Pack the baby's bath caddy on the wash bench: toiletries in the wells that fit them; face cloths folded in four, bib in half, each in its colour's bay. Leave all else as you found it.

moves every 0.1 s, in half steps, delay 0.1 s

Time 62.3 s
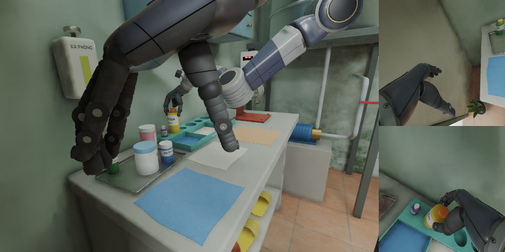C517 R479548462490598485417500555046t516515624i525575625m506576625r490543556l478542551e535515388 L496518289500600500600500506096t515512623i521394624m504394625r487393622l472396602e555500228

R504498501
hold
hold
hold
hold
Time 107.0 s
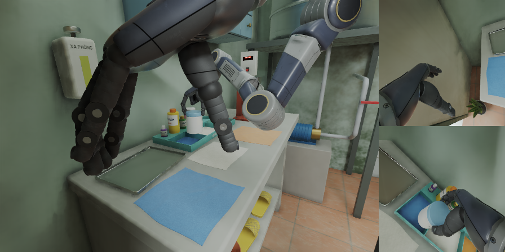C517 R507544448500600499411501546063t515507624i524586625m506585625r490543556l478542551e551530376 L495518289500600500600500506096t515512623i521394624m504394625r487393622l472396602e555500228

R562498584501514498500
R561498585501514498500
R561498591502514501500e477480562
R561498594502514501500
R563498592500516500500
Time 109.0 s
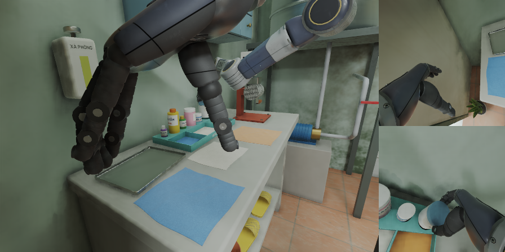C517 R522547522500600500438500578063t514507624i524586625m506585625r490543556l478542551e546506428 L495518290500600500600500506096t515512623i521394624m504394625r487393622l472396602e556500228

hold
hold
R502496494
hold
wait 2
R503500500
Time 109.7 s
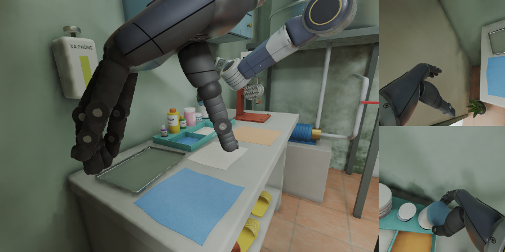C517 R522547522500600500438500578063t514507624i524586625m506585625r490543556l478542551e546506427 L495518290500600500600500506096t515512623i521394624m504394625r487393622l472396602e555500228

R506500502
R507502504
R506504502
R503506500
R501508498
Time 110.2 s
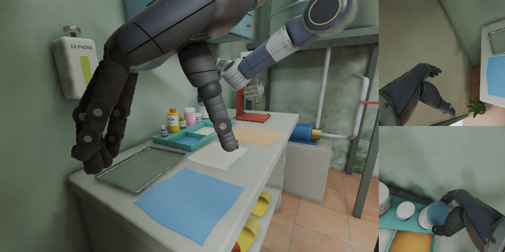C517 R523549523500600500438500578063t514507624i524586625m506585625r490543556l478542551e547506428 L496518290500600500600500506096t515512623i521394624m504394625r487393622l472396602e555500228

R503508497
R503508497
R501508498t502523498
R501508498
R503508500
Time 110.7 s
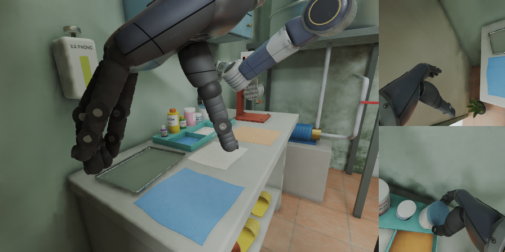C517 R523552522500600500438500578063t515507624i524586625m506585625r490543556l478542551e547508427 L495518290500600500600500506096t515512623i521394624m504394625r487393622l472396602e555500228

R503508500
R503508497
R503508497
R503510497
R504510498
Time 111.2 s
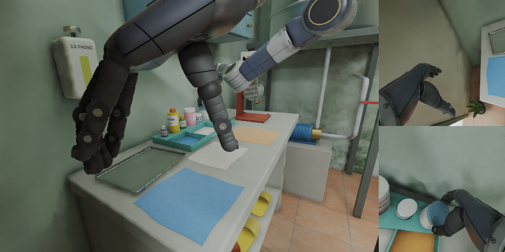C517 R523555522500600500438500578063t515507624i524586625m506585625r490543556l478542551e548508427 L495518290500600500600500506096t515512623i521394624m504394625r487393622l472396602e555500228

R501508498
R501502498
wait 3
Lr500503501
Li501500500m501500500r500525500l501510505
Li502500500m502500500r501555484l504540505
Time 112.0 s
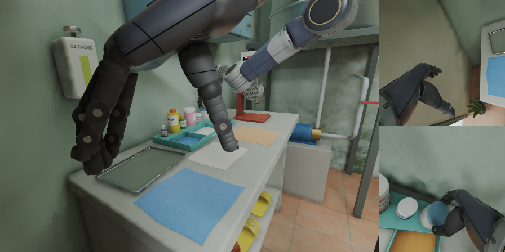C517 R523556523500600500438500579063t515507624i524586625m506585625r490543556l478542551e548509427 L496518290500600500600500506096t515512623i521394624m504394625r487394622l472396602e555500228

Li502500500r502558458l507562483
Lr502536447l506550456
Ll503522457
Ll500502475
Lr500500496l500500494
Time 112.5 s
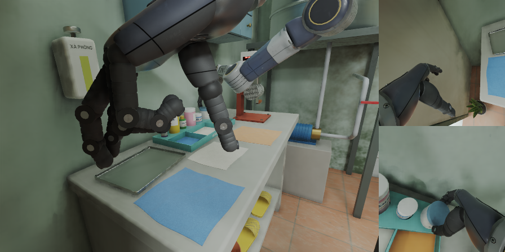C517 R523556523500600500438500579063t515507624i524586625m506585625r490543556l478542551e548509427 L496518290500600500600500506096t515512623i523394624m506394625r490460570l479462569e555500228

Rt501517499i499492500m501491499 Lt500495501i500508501m500505500l500500496
Rt500505500i500498500m500497500 Lt500488501i500515501m500512500
Rt500499500i500501500m500501500 Lt500488501i501514500m500512500
Rt500498500i500502500m500502500 Lt500487500i501511500m500512500
Rt500497500i500503500m500503500 Lt500488500i500512500m500512500
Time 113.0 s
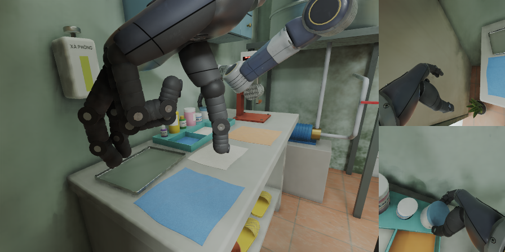C517 R523556523500600500438500579067t515505624i524587625m506586625r490543556l478542551e548509427 L495518290500600500600500506077t515500624i524410625m506406625r490460566l478461559e555500228

Rt500496500i500504500m500505500 Lt500487500i500513500m500512500
Rt500493500i500507500m500509500r500499502l500498504 Lt500488500i500506500m500512500
Ri500506500m500507500r500498506l500499503 Lt500496500i500505500m500505500
Rt500497500r500499504l501497504 Lt500497500m500505500
R501498498r500498506l501499504 Lt500497500
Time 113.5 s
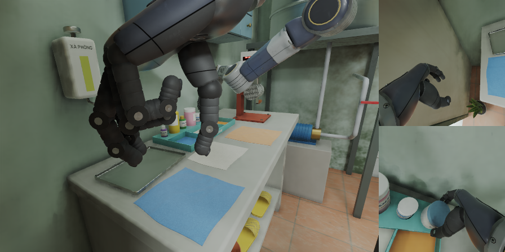C517 R523556522500600500438500578082t515498624i524594626m506595625r490542558l478540554e548509427 L495518290500600500600500506047t515485624i524423625m506421625r490460566l478461559e555500228

Rr500499505l501499504 Lt500495500i500502500m500503500
Rr500498503l500501503 Lt501485498i499508499m500508498r500500497l501499498
R503492500r500500502l500500502 Lt500496499i500502499m500503499r501500500l501499500
R503468500 Lt500503500i500497500m501498500r500500501
R502442494 Ll500500501
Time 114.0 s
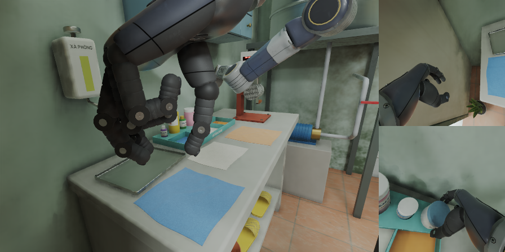C517 R523556523500600500438500578083t515497624i524595626m506596625r490540565l478539559e548509427 L495518290500600500600500506030t516474623i523430625m506429624r490460565l479461558e555500228

R498428475e473484485 L500502500500502500500
R495428451500496500500 L500506503502504501500
R492458421497494500500 L499512504503508500500
R491490401497492500500 L498518506503510500500
R489504397496490502500 L496522507503510500500
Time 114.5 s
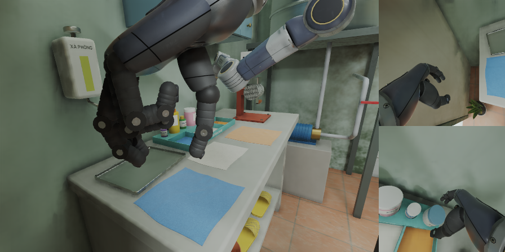C517 R522541510500600499436500577083t515498624i524596626m506596625r490540566l478539560e541511416 L495520291500600501600500501041t515481624i523425625m507424625r490460566l478461559e557502228

R489508397496490502500e491538423 L493522508503510500500
R492510394496492502500e497538418 L495520509503512500500
R493512393496492502500e509540417 L496520510503512500500
R493512393496490502500e516540418 L495522509503510500500
R492512394496490502500e523538419 L495522509504510501500
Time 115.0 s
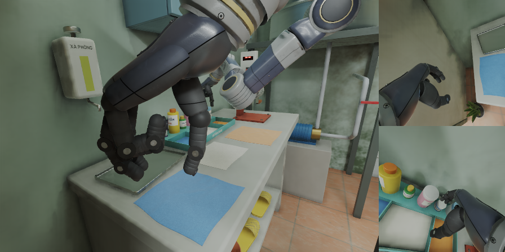C517 R519543484498600498430500572083t515498624i524596626m506596625r490540566l478539560e541520397 L493525293501600503600499491041t515481624i523425625m507424625r490460566l478461559e558504228

R489510394497490500500e532536421 L495520509504510501500
R489506394497490500500e539532422 L495518509503510500500
R489508397496492502500e545530428 L495518509503510500500
R489510400496492502500e554530433 L494518510503512500500
R489510397496490502500e563530438 L493518508503512500500
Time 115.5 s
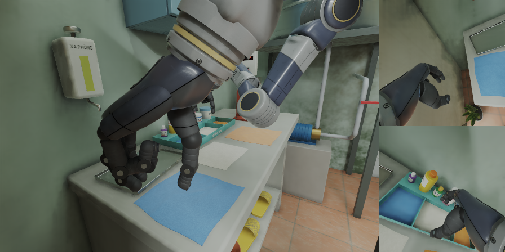C517 R515545454497600496424500566083t515498624i524596626m506596625r490540566l478539560e551530376 L491531296502600506598499482041t515481624i523425625m507424625r490460566l478461559e560508229

R486510397496490502500e570526444 L493518508502510501500
R486512397496492502500e576524452 L493522508503510500500
R485516396496492502500e582522461 L494526510503510500500
R488518396496490502500e590522473 L494528510503510500500
R492518397499490502500e591518484 L495528512504510501500
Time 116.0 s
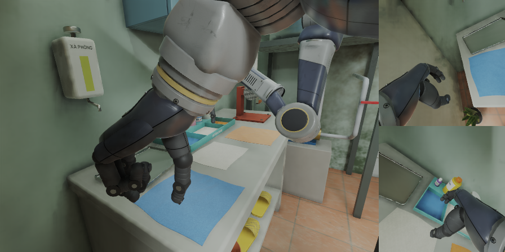C517 R511548425495600493419500559083t515498624i524596626m506596625r490540566l478539560e573538361 L488538299503600508596499471041t515481624i523425625m507424625r490460566l478461559e561510230

R492518400499490502500e580510488 L495528512504510501500
R489518400496490502500e563500483 L496528510502510501500
R489518397496492502500e553492472 L495530509502512501500
R489520394497492500500 L495532509503512500500
R492520394497490500500 L495530509503510500500
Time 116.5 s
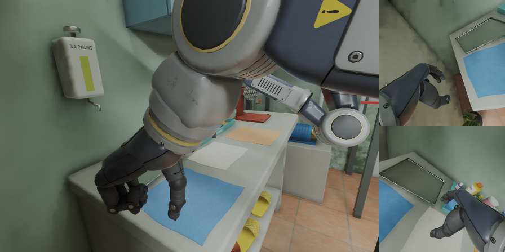C517 R508554394494599491414500552083t515498624i524596626m506596625r490540566l478539560e597539354 L486547302504599510592500460041t515481624i523425625m507424625r490460566l478461559e563514232

R493518396497490503500 L495528512503510500500
R492518397497490503500 L497528513503510500500
R490518396497490500500 L495528512503510500500
R490516396499492502500 L494530510503510500500
R491514399497492503500 L492530509502510501500
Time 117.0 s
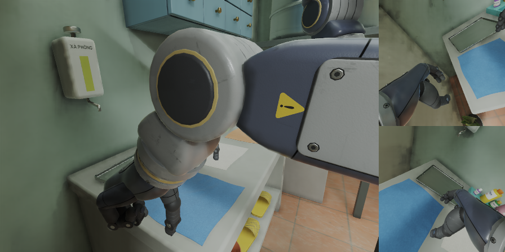C517 R505559368494599488410500544083t515498624i524596626m506596625r490540566l478539560e605534347 L485555304506599512588501452041t515481624i523425625m507424625r490460566l478461559e562516234

R490512406497492503500 L495526509502510501500e496500505
R490512420499494502500 L498522509503508500500
R492510442497494500500 L498516506503506500500
R493508465 L498510506502504501500
R498504485499498502500 L502504504
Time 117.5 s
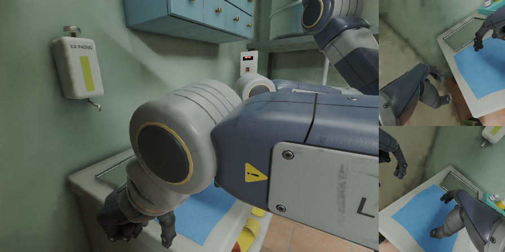C517 R502563344493599487408499538083t515498624i524596626m506596625r490540566l478539560e607530341 L483562306507599514583502445041t515481624i523425625m507424625r490460566l478461559e562517236

L503500503
hold
hold
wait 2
R502500504
hold
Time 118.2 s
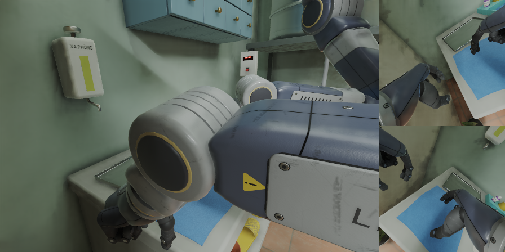C517 R502563341493599486407499538083t515498624i524596626m506596625r490540566l478539560e607530341 L483563307507599514583502444041t515481624i523425625m507424625r490460566l478461559e562517236

R502500504
hold
hold
hold
B496501495
B486504481
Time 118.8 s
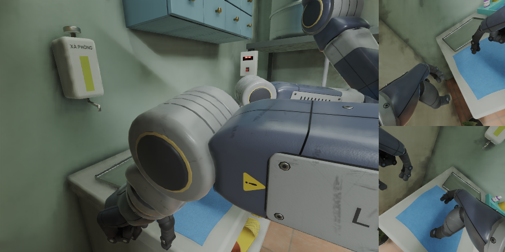C517 R502564342493599486408499538083t515498624i524596626m506596625r490540566l478539560e608530341 L483563307507599514583502444041t515481624i523425625m507424625r490460566l478461559e562517236

B473509464
B465512452
B464512452
B471509462
B484505478
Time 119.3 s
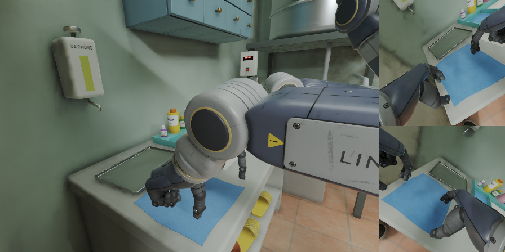C517 R523563355490599487415498552083t515498624i524596626m506596625r490540566l478539560e626530338 L499562323508599513573503432041t515481624i523425625m507424625r490460566l478461559e564517241

hold
hold
hold
hold
hold
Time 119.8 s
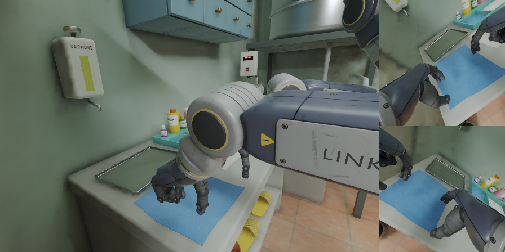C517 R522564356491599487415499553083t515498624i524596626m506596625r490540566l478539560e627530337 L498563325509599513572502431041t515481624i523425625m507424625r490460566l478461559e564517242

hold
hold
hold
hold
R503502503m500499500 L502502501
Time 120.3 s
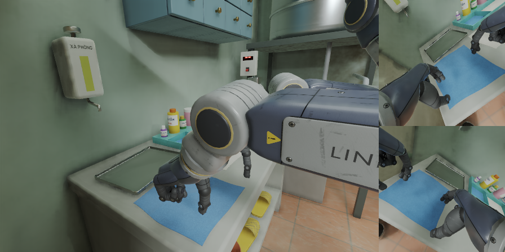C517 R523564356491599487415499553083t515498624i524596626m506596625r490540566l478539560e627530337 L499563325509599513572502431041t515481624i523425625m507424625r490460566l478461559e564517242

R504518501499504502500t500509500i500491500m500491500 L503518500500496500500
R504538501499508502500t500512500i500489500m500488500 L501536498501492498500
R503548503499510502500t500511500i500489500m500488500 L500546494501490498500
R502548501499508502500t500511500i500489500m500488500 L500546494501492498500
R502536501499504502500t500510500i500494500m500495500 L501534496
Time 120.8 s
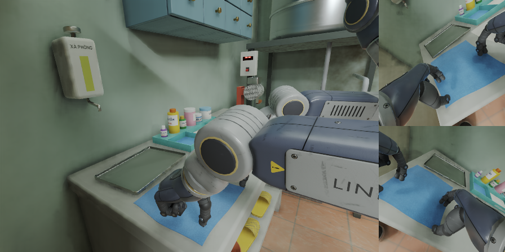C517 R523572356489599487419498558059t515509625i524583626m506583625r490540566l478539560e629531339 L498571324510599514576502435041t515481624i523425625m507424625r490460566l478461559e567520243

R503520500t500503500i500495500m500495500 L502518501
Rt500503500i500496500 L502508501
R502512501t500503500i500497500
R502512501t500507499i499496499m500496499
Rt502524495i499488497m500489497r500500498l501501498 Lt499501500
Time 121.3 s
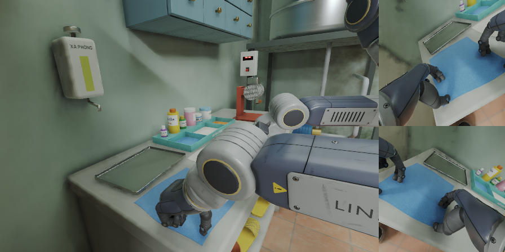C517 R523575356488598487419498559045t515515624i524575625m506576625r490540566l478539560e630532340 L498575324510598515576502436041t516481624i523425625m507424625r490460566l478461559e568522244

Rt503537489i498482496m500483495r500500497 Lm499500500
Rt502526493i499487497m500488497r500500497l501500497 Lm499500501
Rt500506499i500494500m500494501r500500497l501500497
Rt499493504i501500501m500500503r500500497 L503502500
R503504500t498491504i501500501m500501503r500500497l500500498 L503504500t499500501
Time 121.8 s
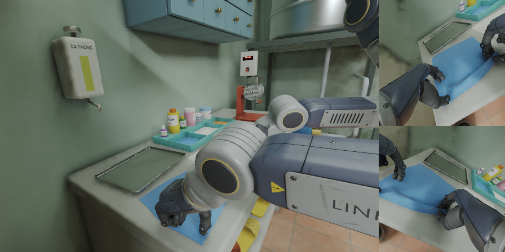C517 R523576356488598487419498559002t517543619i523559623m506560621r490540561l479540555e630532340 L498575324509598515576502436042t515482624i523425625m506425625r490460566l478461559e568522244

Rt499492504m500501503r500500497l500500498
R503508500t499494503i500501502m500502503l500500498 L502506501
Rt499495502r500501499l500501498 Lt499501500m500499501
Rt499495502r500502500l500501500
Rm500502503r500501501l500500501
Rt499494502r500500502l500500502
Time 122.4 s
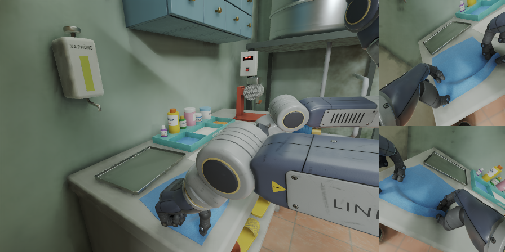C517 R523575357487598487419497559007t516537622i523560625m506559622r490541559l479540553e630532340 L498575324509598515576502436042t515482625i523425625m506426625r490460566l478461559e568522244

Rr500499503l500499503 Lt499499500m500500501
R504510498t499500500i500497499m500500501 Lt500494500i500504500m500505500
Rt500507498i500494498m500497500r499500500l501500500
R504508498t501513495i499491497m500494498r499501498l501501498 L504508498500500500500t500494500i500504500m500506500
Rt501512496m500495499r500500497 L506508500t500494500i500504500m500505500
Rr500501497l500501498 Li500504500m500505500
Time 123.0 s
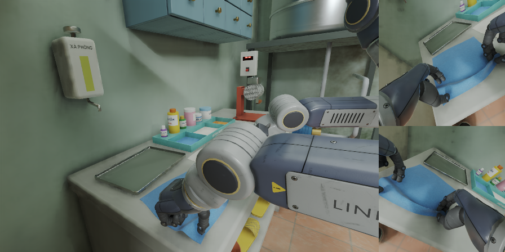C517 R523576356488598487419498559000t516541621i523555623m506555621r490541560l479540555e630532340 L498575324509598515577503436032t515477625i523429625m506430625r490460566l478461559e568522244

R503504500500500500500r500501497l500500498 L504508501500500500500t500494500i500504500m500505500
Rt501510497i499494499m500496500l500501498 L504508501t499494499i500504500m500505500
R501506498502500501500t501510496i499493498r500501498l500501498 L506508500502498501500t499494499i500504500m500505500
Rt501511496 L507508501t499495500i500504500m500505500
R503506497i499492497m499496499r500501499 L506508502i500504500m500505500
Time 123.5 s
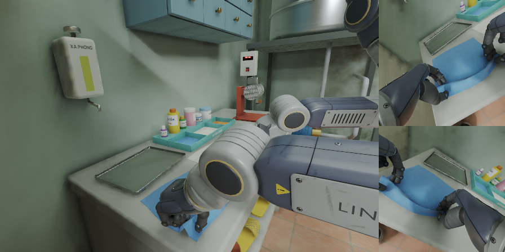C517 R523576356486598488419496559000t516541622i523556624m506554622r490542557l478541552e630532340 L498575324508598516577504436019t515469624i523435625m507435625r490460566l478461559e569523244

Lt500497500i500504500m500505500
Rt501512496m500495499 Lt500496500i500505500m500505500
Lt500496500i500505500m500505500
Lt500496500i500505500m500505500
Ri498492497 Lt500496500i500505500m500505500
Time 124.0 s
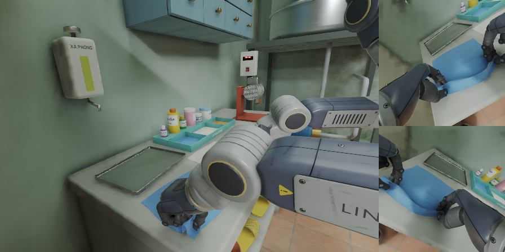C517 R523575356486598488419496559000t516541622i524555624m506553622r490543556l478542551e631532340 L498575324507598516577505436007t515464624i524442625m507442625r490460566l478461559e569523244

Rt501513495m499495499 Lt500496500i500505500m500505500
Ri498491497 Lt499496500i500505500m499505500
Lt499495500i500506499m499505500
Lt500493500i500506499m499506500
Lt500494499i499506498
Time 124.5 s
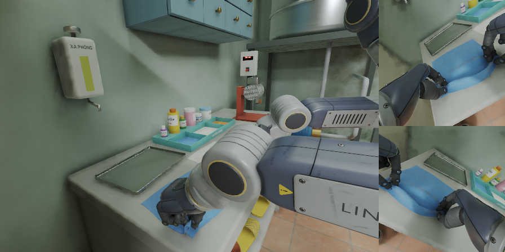C517 R523575356486598488419496559000t516541622i524555625m506553623r490543556l478542551e631532340 L498575324507598516577505436000t515460625i524448626m506446626r490460566l478461559e569523244

Lt500498498m500507499
Lt501487496m500505497
Lt502479493i497507497m499508495r500500497l500500498
Lt503471490i496510496m499511494l501500497
Lt503472490r500500497
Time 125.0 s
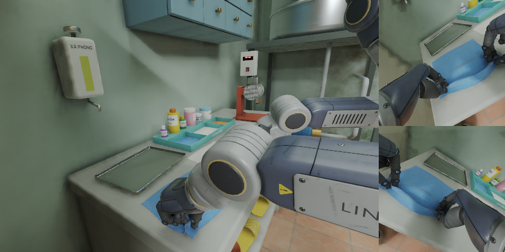C517 R523575356486598488419496559000t516541622i524555625m506553623r490543556l478542551e631532340 L498575324507598516577505436000t515459626i525449626m507447626r490460565l478461559e569523244

Li496513495m498512494r500500497l501499498
Ll501499498
Lr500500497l500500498
Lr500500497l500500498
Ll500500498
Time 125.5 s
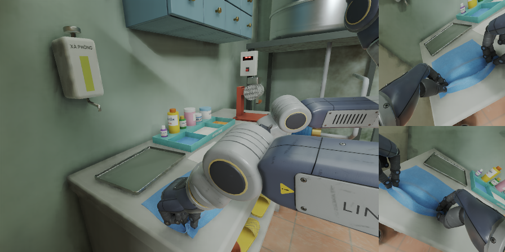C517 R523575356486598488419496559000t516541622i524555625m506553623r490543556l478542551e630532340 L499574325507598516577505436000t514458626i524448626m505446626r490460560l479460555e570523244

Lr500499497l500499498
Ll500499498
R502496501500500500500 L501500496500500500500i497513495
R500478503502500501500 L498482496502500501500t504474490r500499499l500499499
R499458504505500504500m500495498 L496462499505500504500t504475490
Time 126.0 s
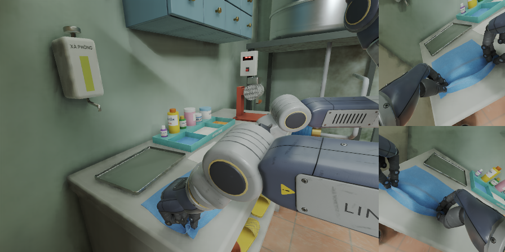C517 R523574356486598489419495559000t516541622i523555625m506553623r490543556l478542551e631532340 L498573324507598517577506436000t514458626i524448626m505446627r490459557l478459552e570523244

R500446506506500505500t500507498i499494498m500497499 L494448500505502507500t503478492i497511496m501511495r500499499
R502458504503500505500t499503499i499497499m500499500 L497458500503500505500t502484495i498508497m501508496r500499499l500500499
R503482503 Lt502486496i498507498m500507497
Ri499496499 Lr500499500
hold
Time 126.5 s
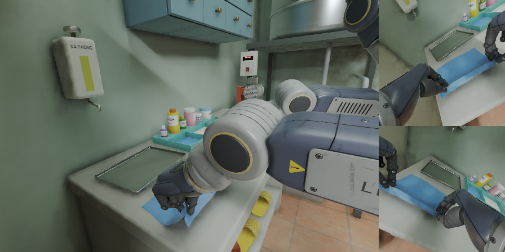C517 R523565357483598491419491559000t516541623i523554625m506554624r490543556l478542551e631531339 L497565324503598519577510436000t514458626i524448626m506445627r490458556l478458550e570522242

hold
Rt500504499 L502498501
hold
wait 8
R503472500505500504500 L502472501505500504500e498492490
R504442501508500509500 L503442500506500508500
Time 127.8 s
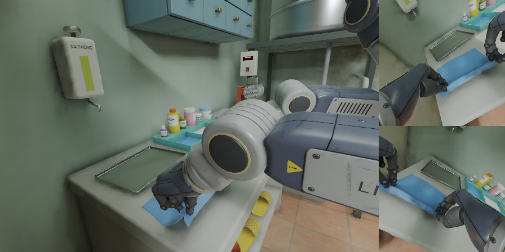C517 R523565357482598492420491559000t516540623i523554625m506554624r490543556l478542551e631531339 L497565324503598520577510436000t514458626i524448626m506445627r490457556l478458550e570522242

R506422500509500511500 L507420498506500511500
R505410497509500511500 L508410497511500512500
R505406497509500514500 L508408497511500512500
R505414497508500512500e499482477 L508418499508500512500t502483495i498508497m500509496e497484482
R495446506502500504500t500506498i499496499m500497499 L496448507502500504500t502485495i498507497m500508496e480476493
